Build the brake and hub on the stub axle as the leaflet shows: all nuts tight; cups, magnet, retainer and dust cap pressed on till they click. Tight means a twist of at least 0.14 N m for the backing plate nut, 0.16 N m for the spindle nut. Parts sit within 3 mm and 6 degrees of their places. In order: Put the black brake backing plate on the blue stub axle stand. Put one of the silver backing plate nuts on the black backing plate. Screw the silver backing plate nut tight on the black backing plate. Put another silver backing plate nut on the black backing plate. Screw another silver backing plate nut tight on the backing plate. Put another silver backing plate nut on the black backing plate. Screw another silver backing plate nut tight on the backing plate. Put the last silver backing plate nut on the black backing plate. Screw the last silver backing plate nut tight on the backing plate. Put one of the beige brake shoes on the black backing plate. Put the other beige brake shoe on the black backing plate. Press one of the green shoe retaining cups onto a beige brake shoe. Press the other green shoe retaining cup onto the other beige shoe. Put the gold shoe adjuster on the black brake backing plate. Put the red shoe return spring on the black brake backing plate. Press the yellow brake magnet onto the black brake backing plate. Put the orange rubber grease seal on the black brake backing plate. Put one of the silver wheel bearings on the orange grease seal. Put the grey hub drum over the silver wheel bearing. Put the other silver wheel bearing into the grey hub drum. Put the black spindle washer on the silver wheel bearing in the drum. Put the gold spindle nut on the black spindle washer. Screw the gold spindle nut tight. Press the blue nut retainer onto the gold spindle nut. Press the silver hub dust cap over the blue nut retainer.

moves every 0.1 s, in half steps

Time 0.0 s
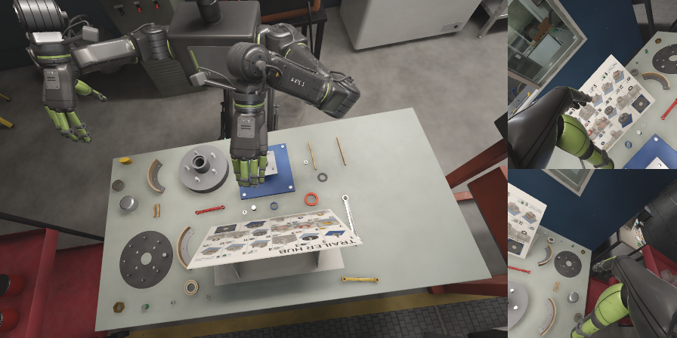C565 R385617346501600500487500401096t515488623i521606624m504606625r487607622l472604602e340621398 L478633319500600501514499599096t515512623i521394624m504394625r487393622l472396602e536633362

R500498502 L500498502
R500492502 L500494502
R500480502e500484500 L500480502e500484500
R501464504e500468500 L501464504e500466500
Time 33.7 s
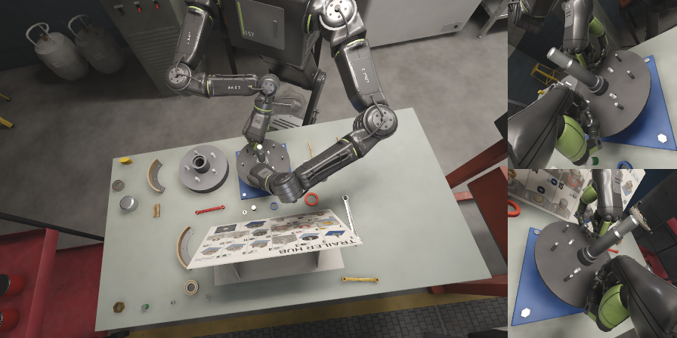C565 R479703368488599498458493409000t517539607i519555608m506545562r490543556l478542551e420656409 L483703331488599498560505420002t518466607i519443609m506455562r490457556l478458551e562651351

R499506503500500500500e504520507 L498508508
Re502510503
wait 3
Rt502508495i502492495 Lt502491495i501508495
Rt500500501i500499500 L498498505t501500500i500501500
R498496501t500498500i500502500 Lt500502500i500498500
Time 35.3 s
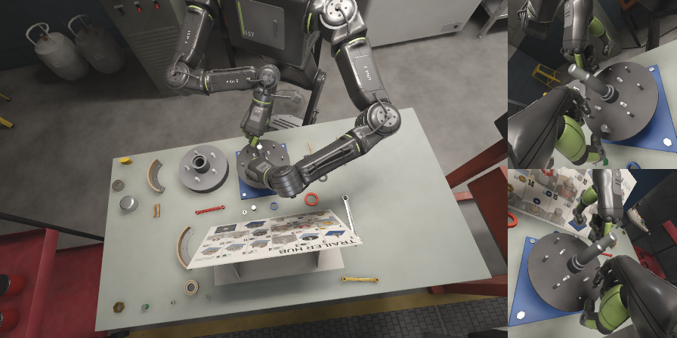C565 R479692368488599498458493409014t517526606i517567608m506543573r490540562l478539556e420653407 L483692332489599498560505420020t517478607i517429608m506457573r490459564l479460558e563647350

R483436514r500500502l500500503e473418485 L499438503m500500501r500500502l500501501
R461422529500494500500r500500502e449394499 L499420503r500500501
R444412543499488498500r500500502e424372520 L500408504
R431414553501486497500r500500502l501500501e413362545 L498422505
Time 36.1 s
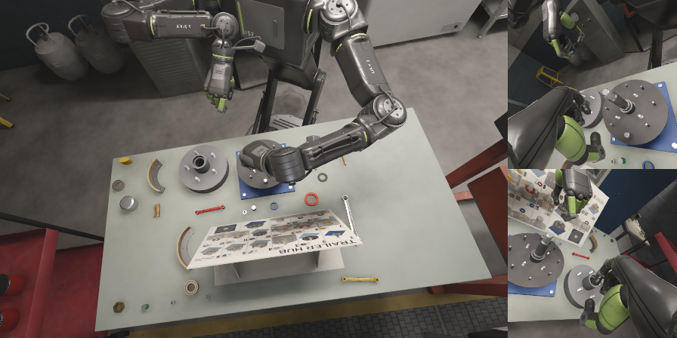C565 R455659384491600496472494404014t517526606i517568608m506544574r490540566l479539560e391608424 L483669332489599498560505420019t517477607i517429608m506457574r490460566l479461559e562638348

R425418554502486499500e422478615 L499498503
R422418553502486499500
R420420554502486499500
R418430558502486499500
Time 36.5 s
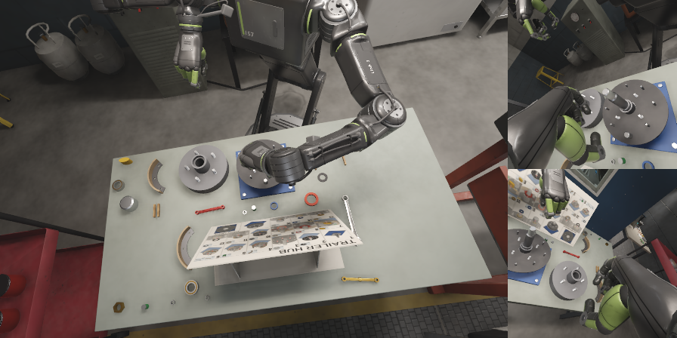C565 R438642395493600497482495402014t517526606i517568608m506544574r490540566l479539560e375605450 L483669332489599498560506420020t517477607i517429608m506457574r490460566l479461559e562638348

R412446561502486499500
R407478564502486499500
R406512566502486499500
R412544563502486499500
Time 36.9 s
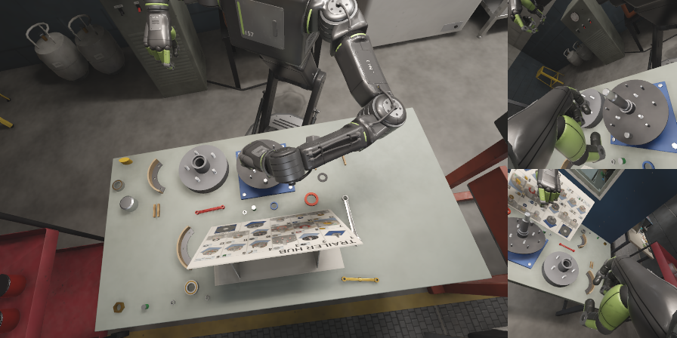C565 R419637408496600497493497400014t517526606i517568608m506544574r490540566l479539560e368615482 L483669332489599498560505420020t517477607i517429608m506457574r490460566l479461559e562638348

R416560559502486499500
R419568557502486499500 L501498502498500501500
R421570556503488501500 L503498501
R421570556503488501500
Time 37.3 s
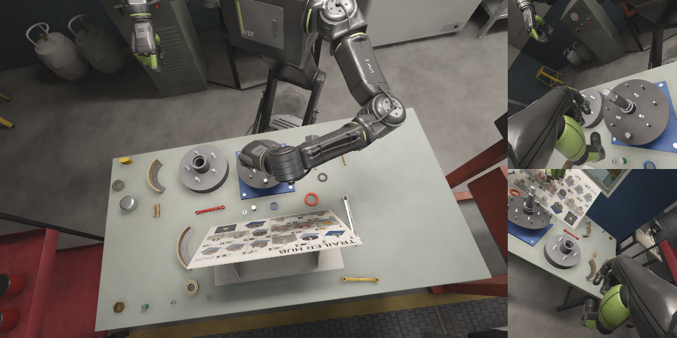C565 R401651420498600498503498400014t517526606i517568608m506544574r490540566l479539560e376624514 L482669332488599497560505420020t517477607i517429608m506457574r490460566l479461559e562638348

R421570556502486499500
R421570556502486499500e550502568
R423570555503486501500e539500545
R430568551503486501500e527500531
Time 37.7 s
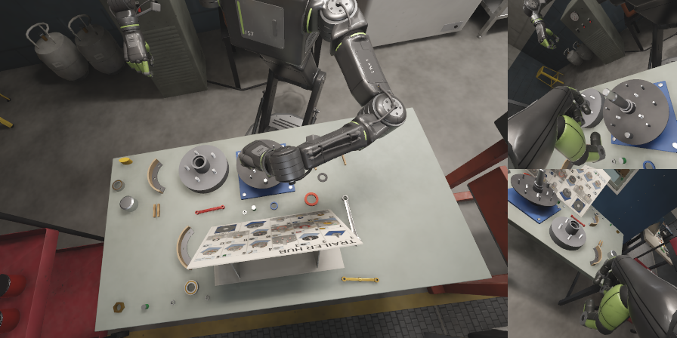C565 R384667431500600499513499401014t517526606i517568608m506544574r490540566l479539560e387625530 L483669332488599497560505420020t517477607i517429608m506457574r490460566l479461559e562638348

R439568546503488501500e517500518
R458558531
R477548520
R491524509
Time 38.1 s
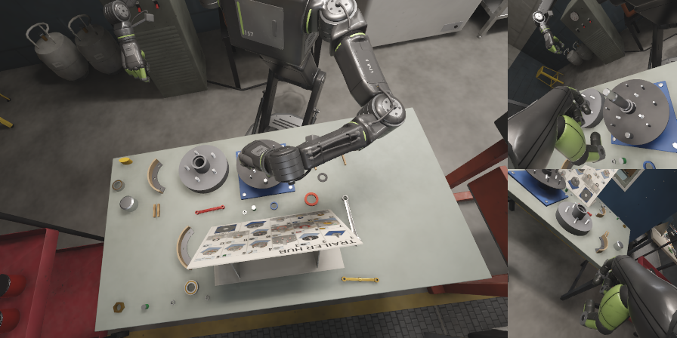C565 R374680438500600500518500402014t517526606i517568608m506544574r490540566l479539560e390625533 L482669332488599498560505420020t517477607i517429608m506457574r490460566l479461559e562638348

hold
R503498501
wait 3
R504496500
R503496498
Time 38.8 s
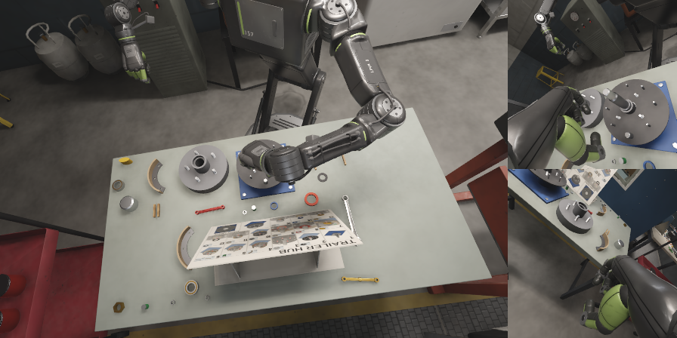C565 R373681439500600500518500402014t517526606i517568608m506544574r490540566l479539560e390624533 L483669332488599497560505420020t517477607i517429608m506457574r490460566l479461559e562638348

hold
hold
hold
B500500504
B498499515
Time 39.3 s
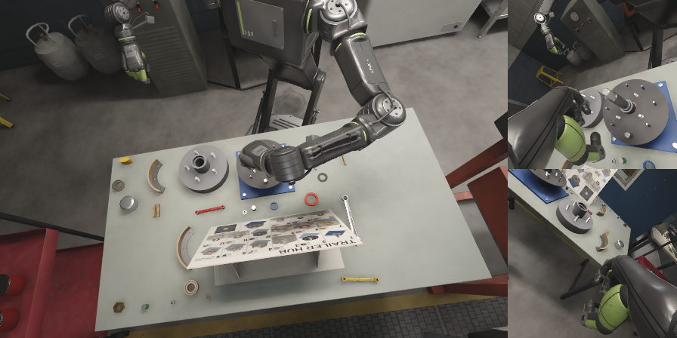C565 R373681438500600500519500402014t517526606i517568608m506544574r490540566l479539560e389624532 L483669332488599497560505420020t517477607i517429608m506457574r490460566l479461559e562638348

B496497531
B494496546
B493495557
B492495565
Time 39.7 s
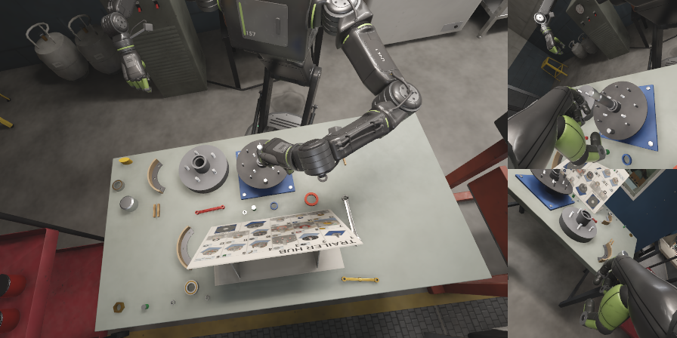C565 R377681425500600500531500405014t517526606i517568608m506544574r490540566l479539560e381624520 L499669334489599496570505429020t517477607i517429608m506457574r490460566l479461559e575638360

B491494569
B491494569
B492494564
B493495555
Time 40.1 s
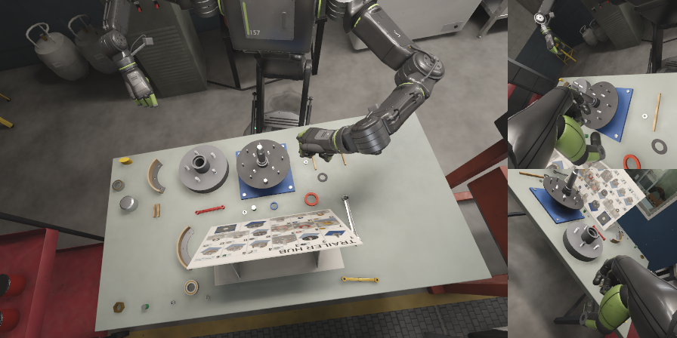C565 R386681405500600500550500413014t517526606i517568608m506544574r490540566l479539560e370624499 L524668341490599494583505444020t517477607i517429608m506457574r490460566l479461559e593638382

B495496543
B497498528
B499499513
hold
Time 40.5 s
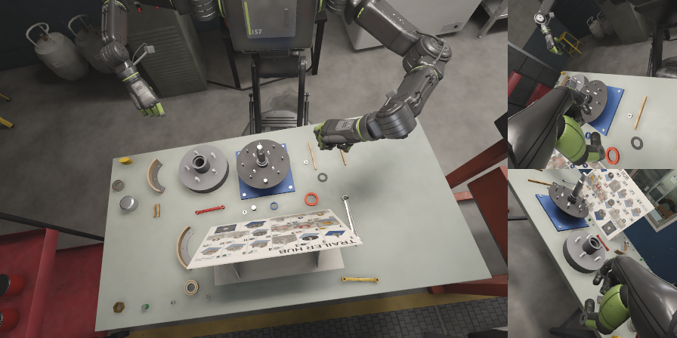C565 R391681397500600500557500418014t517526606i517568608m506544574r490540566l479539560e367624489 L535669345490599493588505452020t517477607i517429608m506457574r490460566l479461559e600638393

hold
hold
hold
hold
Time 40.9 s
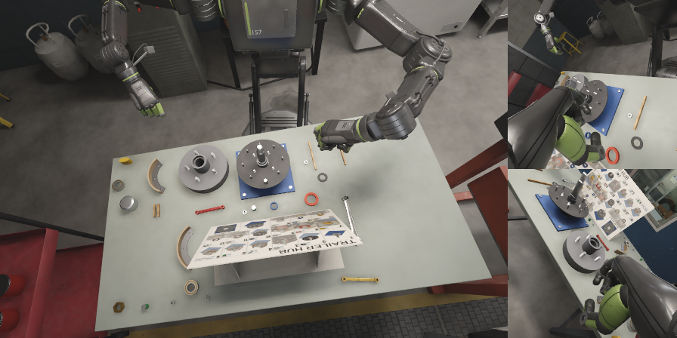C565 R391681397500600500557500418014t517526606i517568608m506544574r490540566l479539560e367624489 L534669345490599493588505452020t517477607i517429608m506457574r490460566l479461559e600638392

hold
hold
L495510508500498500500t500498499i500502499
L487524517500492500500t501489497i502510496m500500498r500500498l500499499
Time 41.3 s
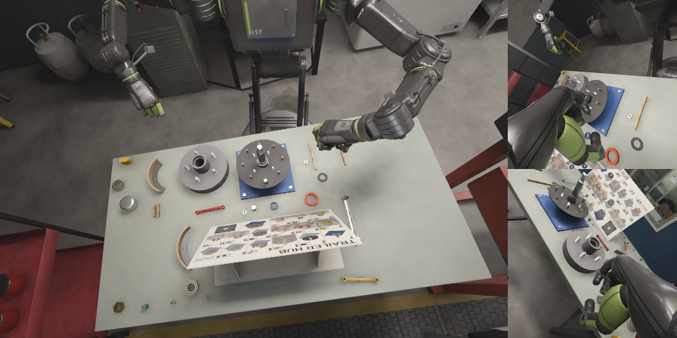C565 R391681397500600500557500418014t517526606i517568608m506544574r490540566l479539560e367624489 L533670346491599493588505453018t517476606i517430607m506457574r490460566l479461559e600639393

L488532519502472498500t500496499i500504499m500499500r499500500l500499500
L489534515502452498500t501489497i502510497m500500498r500500498l501499498
L491538513502444500500t500502501i500501501m500500501r500500501l501500500
L491538513502442500500t501494498i501508498m500500498r500500499l500500499
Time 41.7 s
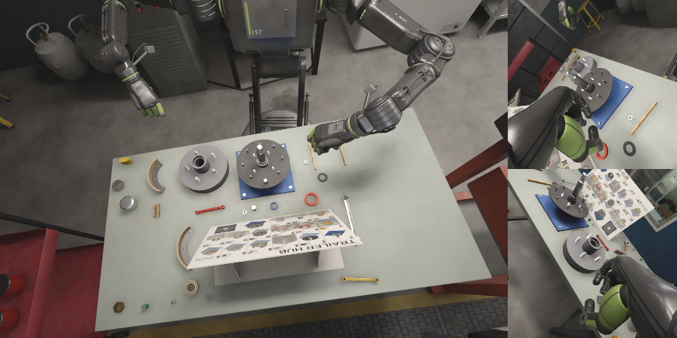C565 R391681397500600500557500418014t517526606i517568608m506544574r490540566l479539560e367624489 L531679349495600492599504486006t518468605i518438605m506457573r490460565l479460558e606642399

L491536511504442500500t500506502i499494503m500500502r500500502l500500501
L491536511504442500500l500500501e526498528
L491538511504442500500
L491536511502442502500
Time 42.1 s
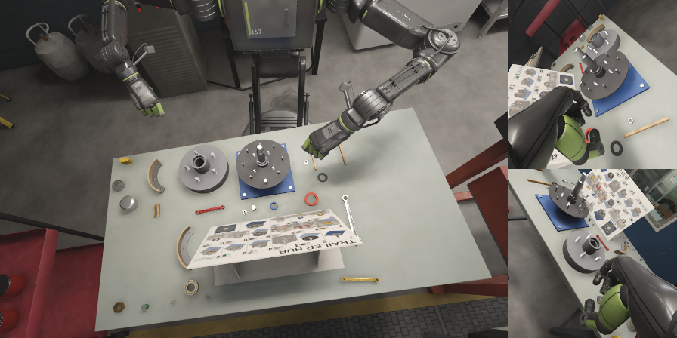C565 R391681397500600500557500418014t517526606i517568608m506544574r490540566l479539560e367624489 L528687351499600495596503529013t518473606i518433608m506457574r490460566l479461559e611643404

L491538513502442502500
L493538513502442502500
L491536511504442502500
L491536511504440502500
